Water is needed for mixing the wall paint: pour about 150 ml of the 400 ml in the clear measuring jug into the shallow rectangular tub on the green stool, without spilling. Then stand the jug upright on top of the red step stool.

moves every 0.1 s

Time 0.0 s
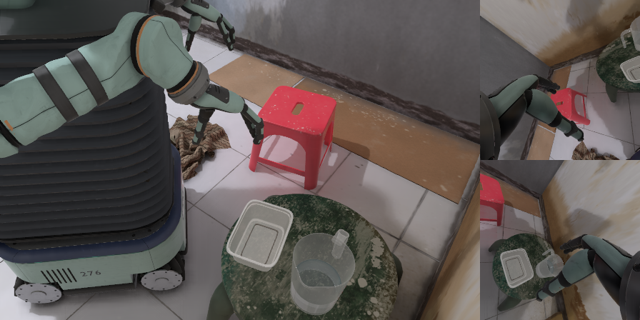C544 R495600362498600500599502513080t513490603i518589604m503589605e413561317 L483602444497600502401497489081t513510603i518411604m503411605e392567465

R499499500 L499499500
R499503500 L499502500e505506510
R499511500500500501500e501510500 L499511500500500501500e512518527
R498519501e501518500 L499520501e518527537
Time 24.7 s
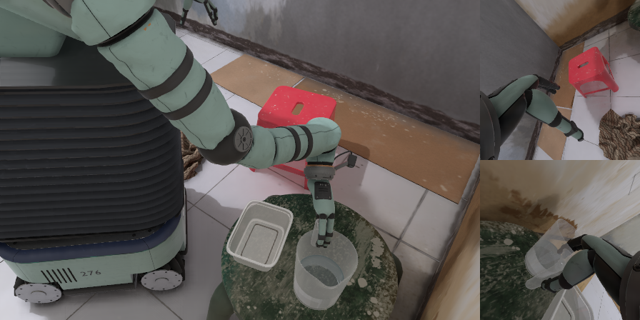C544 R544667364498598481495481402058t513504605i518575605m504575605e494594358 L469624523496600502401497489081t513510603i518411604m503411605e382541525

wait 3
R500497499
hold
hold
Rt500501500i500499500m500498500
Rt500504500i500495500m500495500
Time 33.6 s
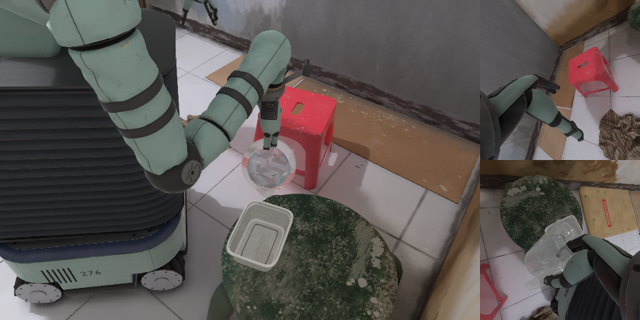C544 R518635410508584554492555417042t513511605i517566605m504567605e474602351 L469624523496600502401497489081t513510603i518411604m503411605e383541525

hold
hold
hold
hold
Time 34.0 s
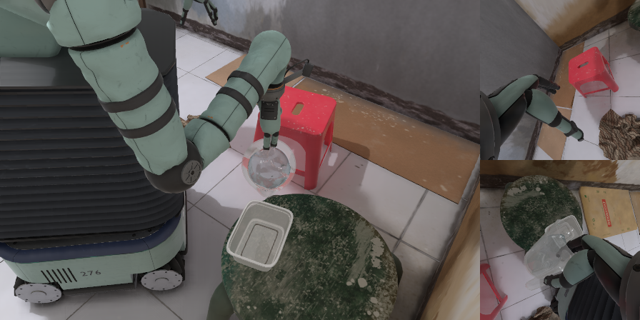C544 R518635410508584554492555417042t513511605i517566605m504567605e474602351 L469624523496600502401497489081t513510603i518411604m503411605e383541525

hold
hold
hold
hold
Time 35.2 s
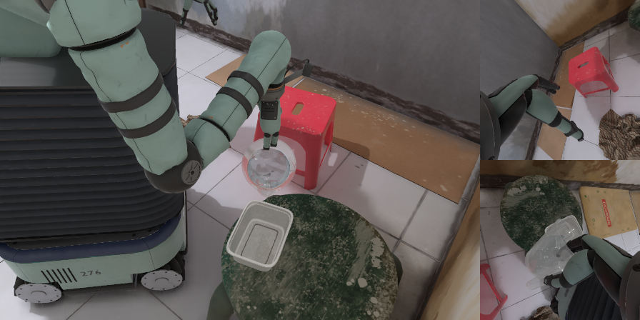C544 R518635410507584554492555417042t513511605i517566605m504567605e474602351 L469624523496600502401497489081t513510603i518411604m503411605e383541525

hold
hold
hold
hold
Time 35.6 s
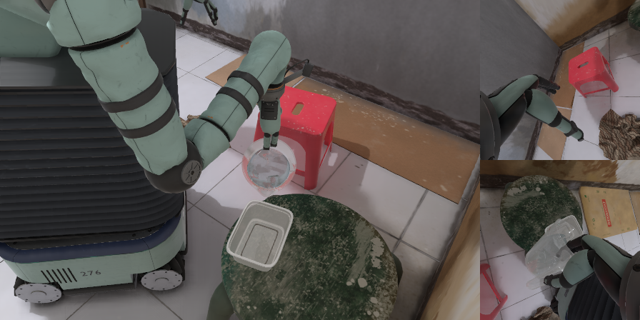C544 R518635410508584554492555417042t513511605i517566605m504567605e474602351 L469624523496600502401497489081t513510603i518411604m503411605e383541525

hold
Rt503526494i501482497m499488497
hold
hold
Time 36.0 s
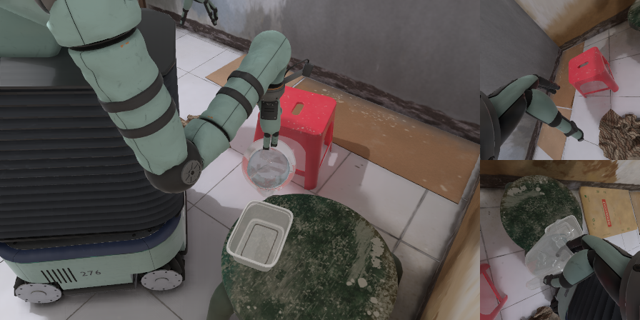C544 R518635410508584554492555417042t514511605i518566606m503567606e474602351 L469624523496600502401497489081t513510603i518411604m503411605e383541525

hold
hold
hold
hold
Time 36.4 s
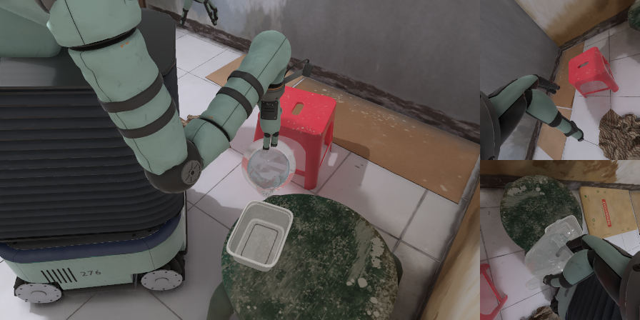C544 R518635410508584554492555417042t514511605i518566606m503567606e474602351 L469624523496600502401497489081t513510603i518411604m503411605e383541525

hold
hold
hold
hold
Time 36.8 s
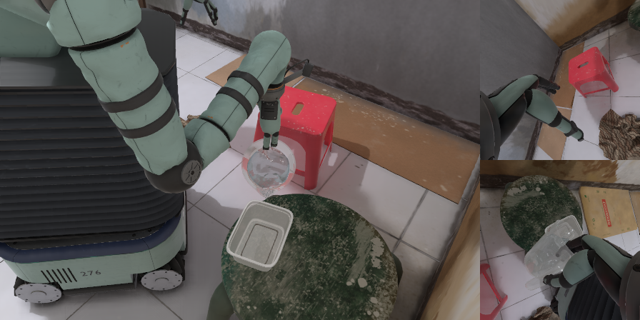C544 R518635410508584554492555417042t514512605i518566606m503567606e474602351 L469624523496600502401497489081t513510603i518411604m503411605e383541525

Rt500526494i500482496
hold
hold
hold
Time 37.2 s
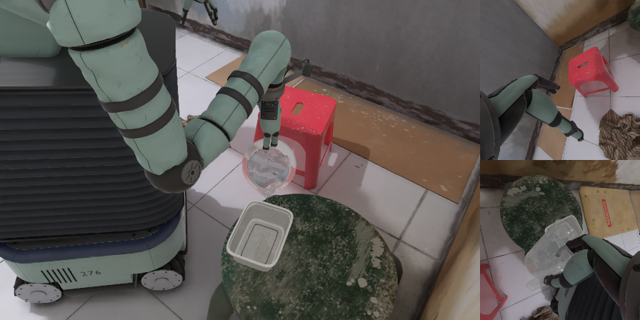C544 R518635410508584554492555417042t513512605i518566606m503567606e474602351 L469624523496600502401497489081t513510603i518411604m503411605e383541525

hold
hold
hold
hold
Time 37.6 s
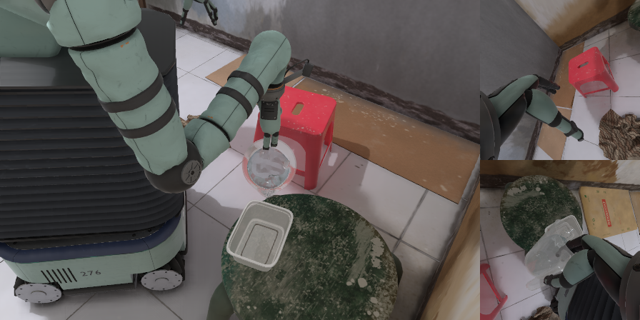C544 R518635410508584554492555417042t513512605i518566606m503567606e474602351 L469624523496600502401497489081t513510603i518411604m503411605e383541525

hold
hold
hold
hold
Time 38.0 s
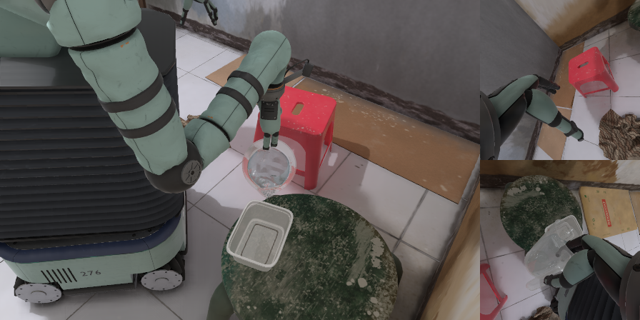C544 R518635410508584554492555417042t513512605i518566606m503567606e474602351 L469624523496600502401497489081t513510603i518411604m503411605e383541525

hold
hold
hold
hold
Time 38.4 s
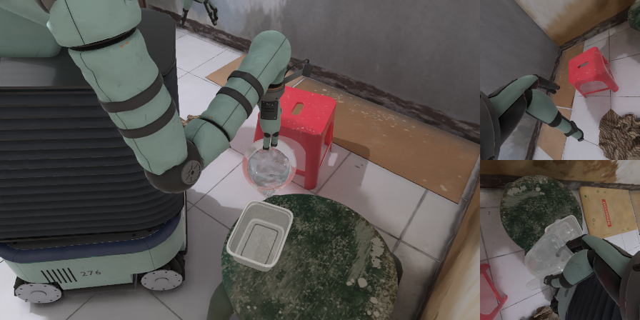C544 R518635410508584554492555417042t513512605i518566606m503567606e474602351 L469624523496600502401497489081t513510603i518411604m503411605e383541525

hold
hold
hold
hold
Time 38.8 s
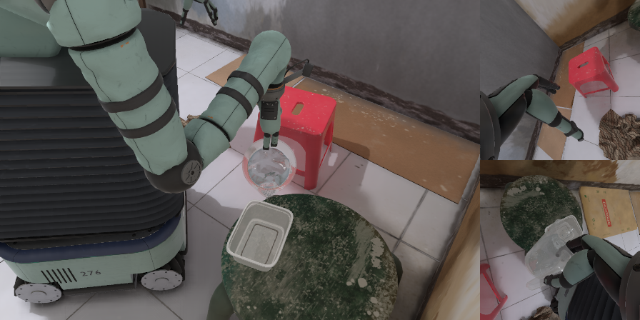C544 R518635410508584554492555417042t513512605i518566606m503567606e474602351 L469624523496600502401497489081t513510603i518411604m503411605e383541525

hold
hold
hold
hold
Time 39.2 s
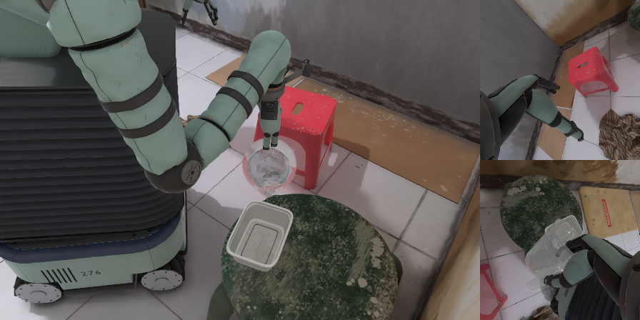C544 R518635410507584554492555417042t513512605i518566606m503567606e474602351 L469624523496600502401497489081t513510603i518411604m503411605e383541525

hold
hold
hold
hold
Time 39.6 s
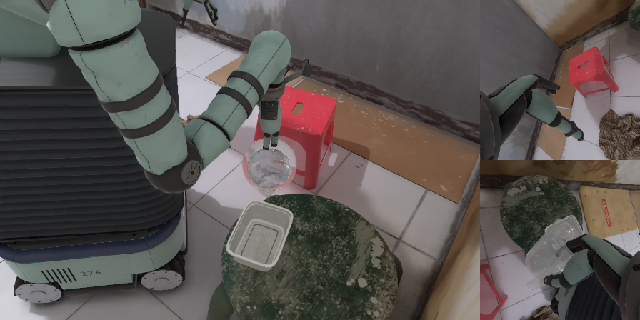C544 R518635410507584554492555417042t513512605i518566606m503567606e474602351 L469624523496600502401497489081t513510603i518411604m503411605e383541525

hold
hold
hold
hold
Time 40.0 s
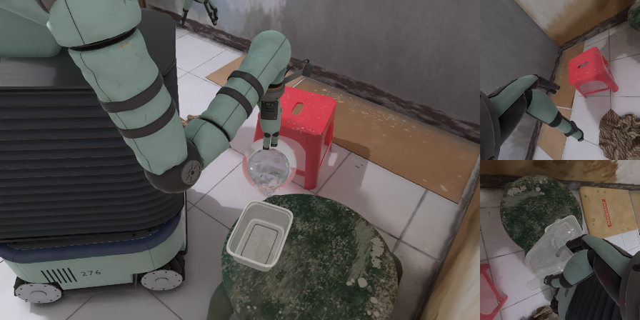C544 R518635410507584554492555417042t513512605i518566606m503567606e474602351 L469624523496600502401497489081t513510603i518411604m503411605e383541525

hold
hold
hold
hold
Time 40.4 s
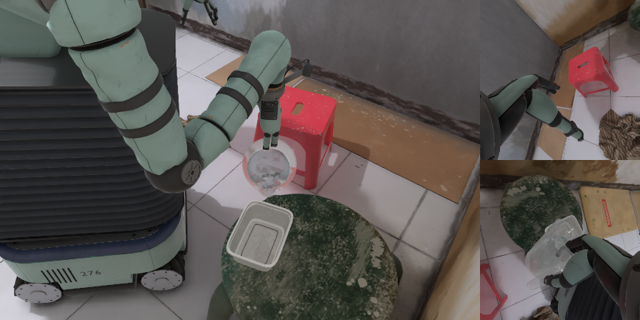C544 R518635410508584554492555417042t513512605i518566606m503567606e474602351 L469624523496600502401497489081t513510603i518411604m503411605e383541525

hold
hold
hold
hold
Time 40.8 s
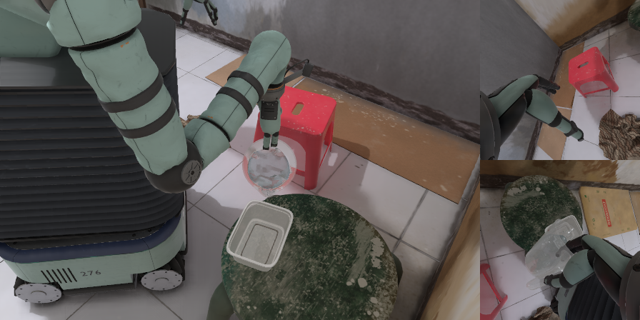C544 R518635410508584554492555417042t513512605i518566606m503567606e474602351 L469624523496600502401497489081t513510603i518411604m503411605e383541525

hold
hold
hold
hold
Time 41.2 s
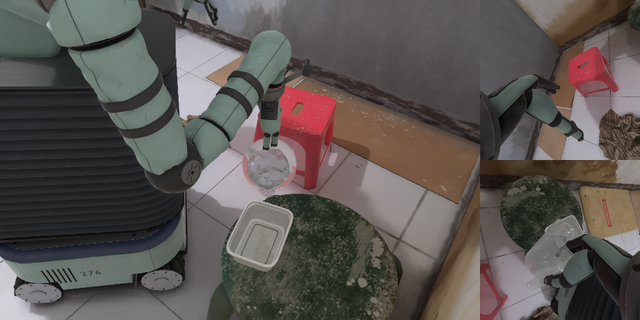C544 R518635410508584554492555417042t513512605i518566606m503567606e474602351 L469624523496600502401497489081t513510603i518411604m503411605e383541525

hold
hold
hold
hold
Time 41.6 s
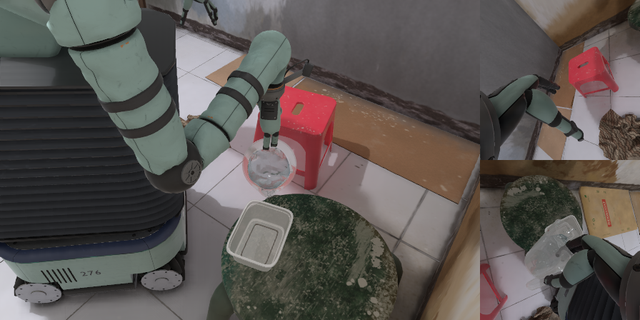C544 R518635410508584554492555417042t513512605i518566606m503567606e474602351 L469624523496600502401497489081t513510603i518411604m503411605e383541525

hold
hold
hold
Rt503526494m501488497
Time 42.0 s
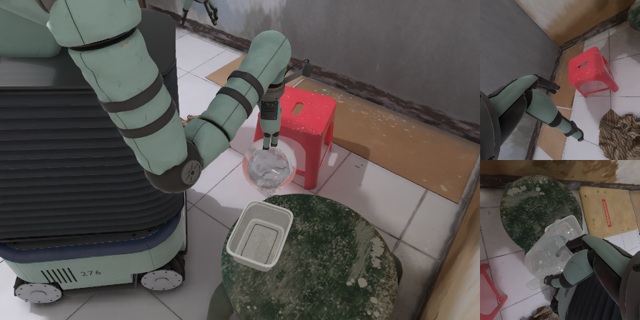C544 R518635410508584554492555417042t513512605i518566606m503567606e474602351 L469624523496600502401497489081t513510603i518411604m503411605e383541525

hold
hold
hold
hold
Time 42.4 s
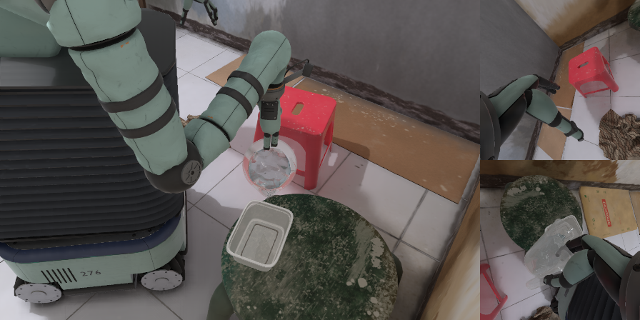C544 R518635410508584554492555417042t513512605i518566606m504567606e474602351 L469624523496600502401497489081t513510603i518411604m503411605e383541525

hold
hold
hold
hold
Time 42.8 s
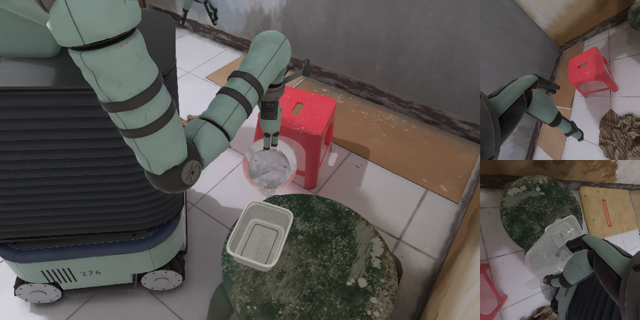C544 R518635410507584554492555417042t513512605i518566606m504567606e474602351 L469624523496600502401497489081t513510603i518411604m503411605e383541525

hold
hold
hold
hold
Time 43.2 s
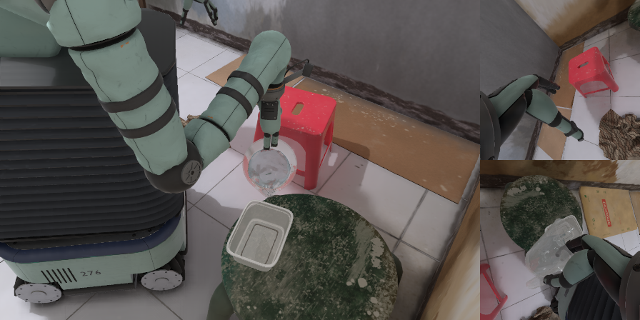C544 R518635410507584554492555417042t513512605i518566606m504567606e474602351 L469624523496600502401497489081t513510603i518411604m503411605e383541525

hold
hold
hold
hold
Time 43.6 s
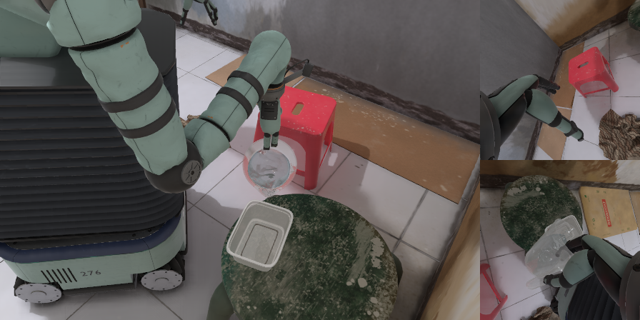C544 R518635410507584554492555417042t513512605i518566606m504567606e474602351 L469624523496600502401497489081t513510603i518411604m503411605e383541525

hold
hold
hold
hold
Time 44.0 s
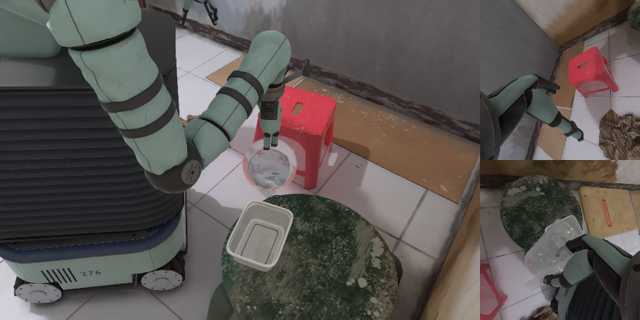C544 R518635410508584554492555417042t513512605i518566606m504567606e474602351 L469624523496600502401497489081t513510603i518411604m503411605e383541525

hold
hold
hold
hold
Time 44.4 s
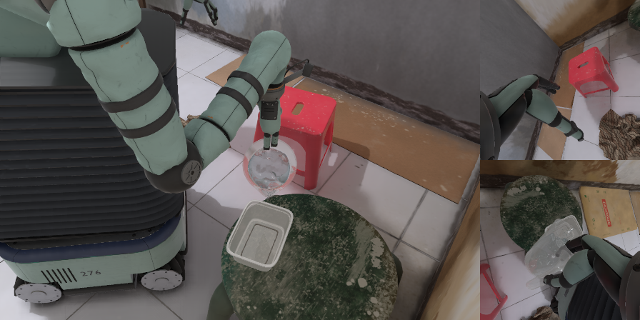C544 R518635410507584554492555417042t513512605i518566606m504567606e474602351 L469624523496600502401497489081t513510603i518411604m503411605e383541525

hold
hold
hold
hold
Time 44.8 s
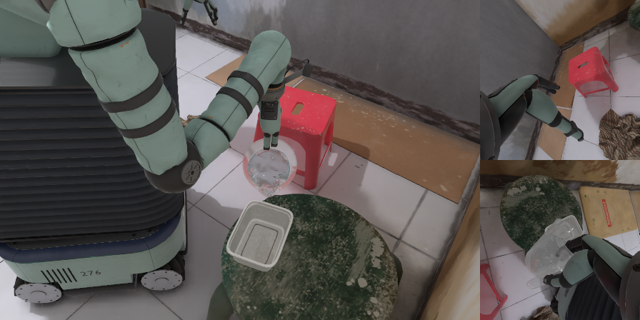C544 R518635410507584554492555417042t514512605i518566606m504567606e474602351 L469624523496600502401497489081t513510603i518411604m503411605e383541525

hold
hold
hold
hold
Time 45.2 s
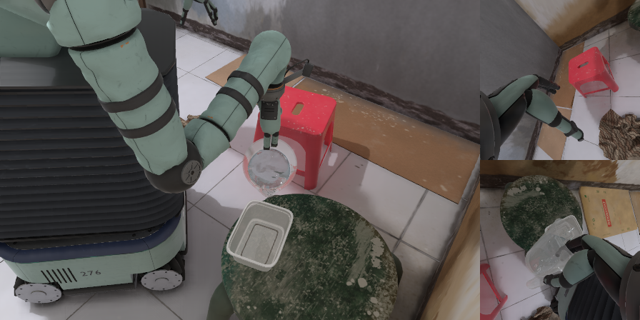C544 R518635410508584554492555417042t514512605i518566606m504567606e474602351 L469624523496600502401497489081t513510603i518411604m503411605e383541525

hold
hold
hold
hold
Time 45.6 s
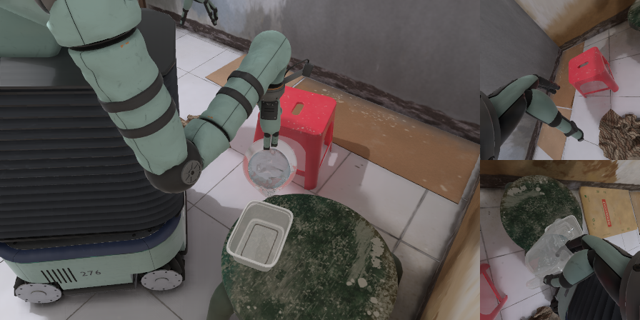C544 R518635410507584554492555417042t514512605i518566606m504567606e474602351 L469624523496600502401497489081t513510603i518411604m503411605e383541525

hold
hold
hold
hold
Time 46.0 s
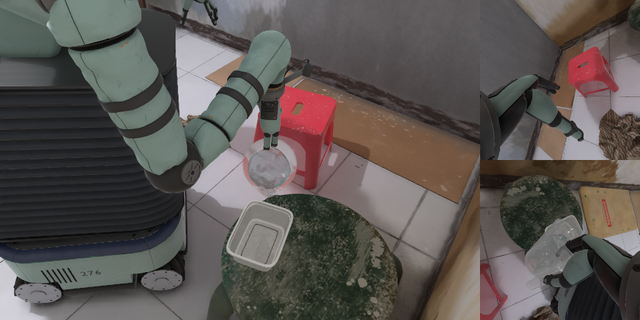C544 R518635410508584554492555417042t514512605i518566606m504567606e474602351 L469624523496600502401497489081t513510603i518411604m503411605e383541525

hold
hold
hold
hold
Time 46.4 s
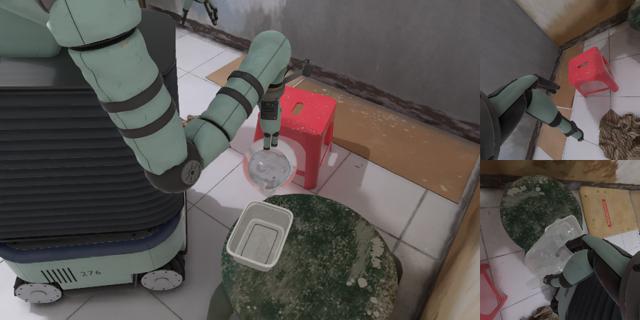C544 R518635410507584554492555417042t514512605i518566606m504567606e474602351 L469624523496600502401497489081t513510603i518411604m503411605e383541525

hold
hold
hold
hold
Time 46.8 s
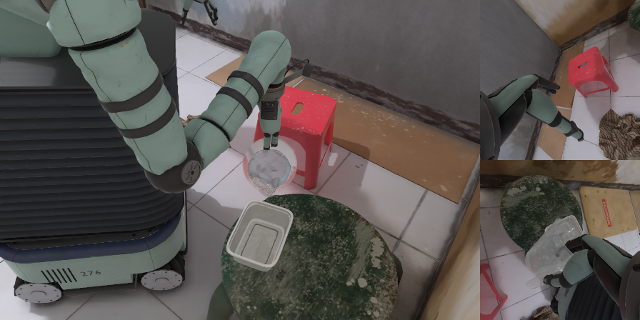C544 R518635410507584554492555417042t514512605i518566606m504567606e474602351 L469624523496600502401497489081t513510603i518411604m503411605e383541525

hold
hold
hold
R499498499501500500500
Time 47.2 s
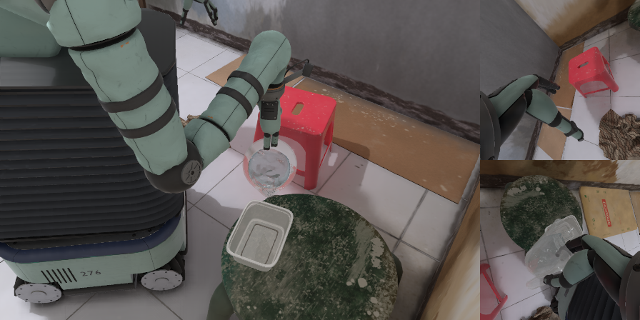C544 R518635410508584554492555417042t514512605i518566606m504567606e474602351 L469624523496600502401497489081t513510603i518411604m503411605e383541525

R499498498502500499500
R498498497504500499500
R498498495506500499500
R498498494507500499500
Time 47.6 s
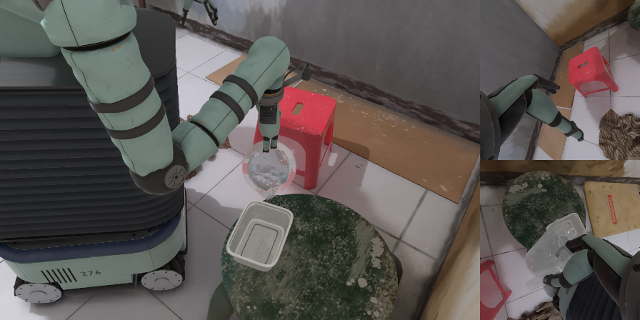C544 R518635409508580559492560420042t514512605i518566606m504567606e468603351 L469624523496600501401497489081t513510603i518411604m503411605e383541525

R498499493508500499500
R498499492509501499500
R498499490509501498500
R498499490510500498500
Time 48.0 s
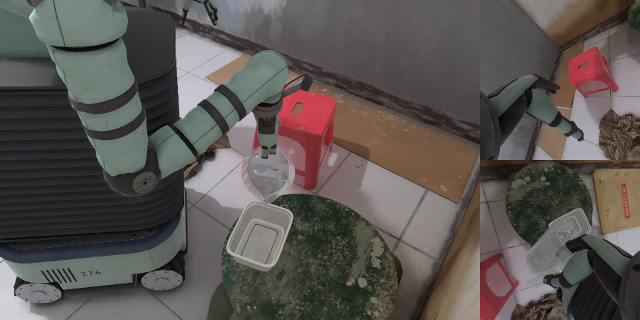C544 R517636406510571569493570429042t514512605i518566606m504567606e458604351 L469624523496600501401497489081t513510603i518411604m503411605e383541525

R498500490510500498500
R497501491510500499500
R497501491509500499500
R498500492508500499500
